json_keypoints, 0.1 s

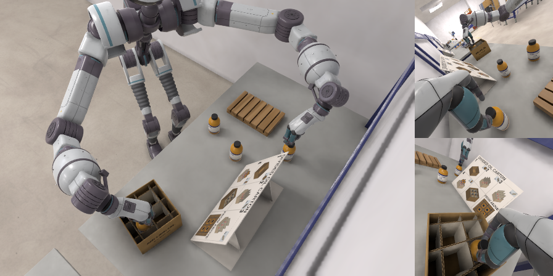R 870 -359 141, 0 0 -100, 56 83 0, 11, tips 23 35 153, 23 79 155, 9 54 82. L 834 340 154, -1 0 -100, -14 99 0, 25, tips 21 -27 153, 22 -90 155, 8 -55 93. Base. Camera 1317 -330 1213, -51 27 -82, 46 89 1
{"right": {"points": [870.2, -358.6, 261.4, 861.7, -371.5, 141.4, 878.8, -346.0, 141.4], "thumb": [22.5, 35.1, 152.9], "index": [23.3, 78.8, 154.7], "middle": [8.9, 53.6, 81.5]}, "left": {"points": [834.6, 340.5, 274.1, 830.5, 362.9, 154.2, 836.9, 318.1, 154.1], "thumb": [21.5, -26.5, 153.5], "index": [22.0, -89.6, 154.9], "middle": [8.3, -54.7, 92.8]}, "base": [0.0, 0.0, 0.000]}

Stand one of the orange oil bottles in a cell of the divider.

{"right": {"points": [870.0, -358.7, 250.4, 864.7, -367.0, 130.4, 875.9, -350.5, 130.4], "thumb": [24.9, 54.9, 147.7], "index": [26.3, 59.3, 148.4], "middle": [8.8, 53.7, 82.1]}, "left": {"points": [834.4, 340.6, 274.2, 830.3, 363.2, 154.3, 836.8, 318.0, 154.2], "thumb": [21.3, -26.6, 153.5], "index": [21.8, -89.5, 154.9], "middle": [8.3, -54.9, 93.1]}}
